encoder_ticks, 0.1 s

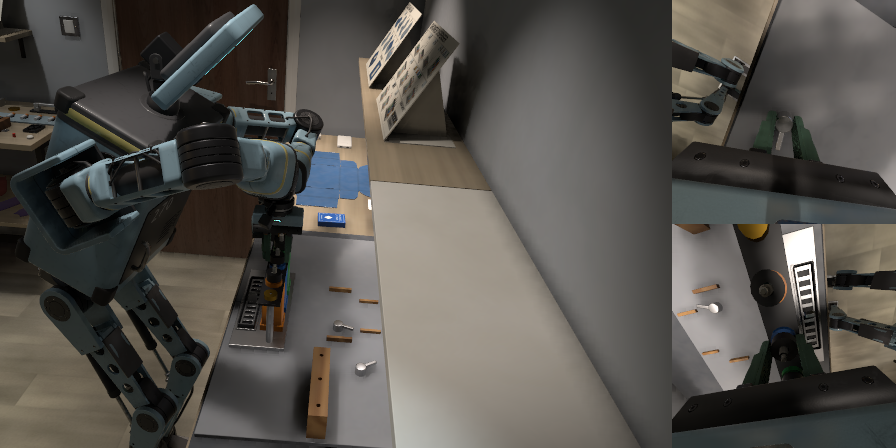R joints 144 15 -117 115 -70 63 167, 388 -34 168, 1 0 -100, -98 -20 -1, 34. L joints 107 44 -111 136 72 -83 28, 300 191 27, -6 11 -99, 92 40 -1, 23. Torso joints 428. Base. Camera 692 -1065 831, -15 87 -47, 97 21 8
3682,2216,717,3358,1247,2761,3950,34,3267,2553,791,3593,2864,1109,2366,23,428,0,0,2048

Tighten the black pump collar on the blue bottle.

3679,2216,718,3355,1250,2762,3946,0,3267,2553,791,3593,2864,1109,2366,0,428,0,0,2048
